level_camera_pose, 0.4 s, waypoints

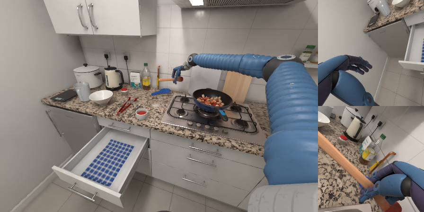R 137 372 966, -19 98 4, -59 -14 79, 0, tips 15 27 145, 22 40 142, 6 39 141, -9 36 58. L -599 364 165, 0 100 0, 59 0 -81, 116, tips 15 27 139, 23 -111 142, 6 -111 142, -10 -112 137. Camera 1461, 1 54 84, 100 -1 0
R534593492481598504441486579000t500500500i500500500m500500500r500500500 L350591291500600500559500419116t500500500i500500500m500500500r500500500

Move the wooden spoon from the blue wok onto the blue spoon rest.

R508616514483598514460480589000t502506500i498493497m500497498
